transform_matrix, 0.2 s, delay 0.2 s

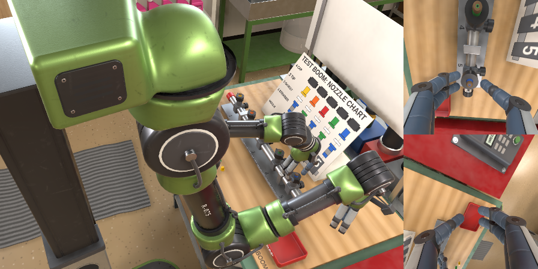R 513 -300 1090, -15 -6 -99, -92 -37 16, 25, tips 0 -21 145, 12 21 146, -12 21 146. L 575 -69 999, 0 0 -100, 99 -14 0, 36, tips 0 26 145, 12 -27 146, -12 -27 146. Base. Camera -74 -560 1904, 35 61 -70, 88 -47 3
right matrix: 0.372 -0.916 -0.148 0.513 -0.928 -0.368 -0.058 -0.300 -0.001 0.159 -0.987 1.090; gripper: 0.025; thumb: 0.000 -0.021 0.145; index: 0.012 0.021 0.146; middle: -0.012 0.021 0.146
left matrix: 0.137 0.991 -0.002 0.575 0.991 -0.137 -0.001 -0.069 -0.002 -0.002 -1.000 0.999; gripper: 0.036; thumb: 0.000 0.026 0.145; index: 0.012 -0.027 0.146; middle: -0.012 -0.027 0.146
base: 0.000 0.000 0.000

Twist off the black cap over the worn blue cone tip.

right matrix: 0.372 -0.916 -0.147 0.513 -0.928 -0.368 -0.058 -0.300 -0.001 0.158 -0.987 1.090; thumb: 0.000 -0.022 0.145; index: 0.012 0.020 0.146; middle: -0.012 0.020 0.146
left matrix: 0.138 0.990 0.000 0.574 0.990 -0.138 -0.002 -0.069 -0.002 0.000 -1.000 0.987; gripper: 0.012; thumb: 0.000 0.020 0.145; index: 0.012 -0.019 0.146; middle: -0.012 -0.019 0.146
